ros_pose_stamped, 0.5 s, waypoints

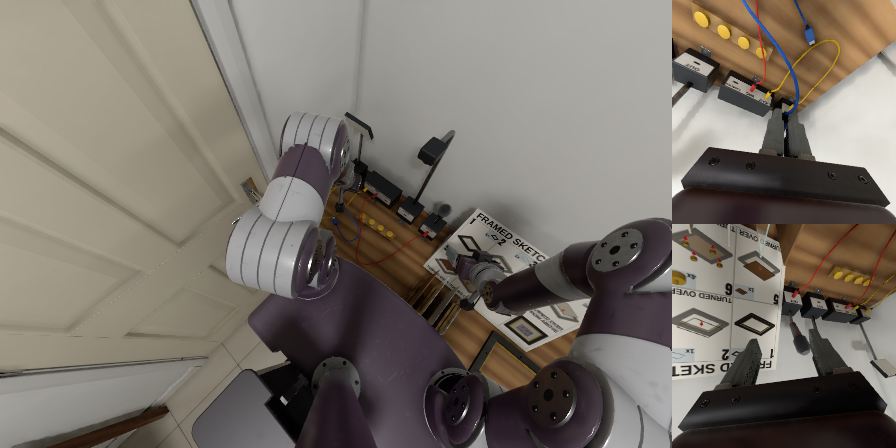R 411 -69 255, 57 36 -74, -52 85 1, 67. L 379 345 228, 40 17 -90, -39 92 0, 9. Base. Camera -12 43 932, 33 30 -90, 67 -74 0
right_pose: {position: {x: 0.4112, y: -0.0695, z: 0.2548}, orientation: {x: -0.250, y: 0.899, z: 0.104, w: 0.345}}
right_gripper: {position: 0.0673}
left_pose: {position: {x: 0.3790, y: 0.3450, z: 0.2283}, orientation: {x: -0.194, y: 0.956, z: 0.043, w: 0.216}}
left_gripper: {position: 0.0088}
base: {forward: 0.0000, left: 0.0000, turn_left: 0.000}

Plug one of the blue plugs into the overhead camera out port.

right_pose: {position: {x: 0.4121, y: -0.0075, z: 0.2574}, orientation: {x: -0.353, y: 0.830, z: 0.189, w: 0.388}}
right_gripper: {position: 0.0580}
left_pose: {position: {x: 0.3665, y: 0.3373, z: 0.2340}, orientation: {x: -0.035, y: 0.975, z: 0.008, w: 0.218}}
left_gripper: {position: 0.0000}
base: {forward: 0.0000, left: 0.0001, turn_left: 0.000}
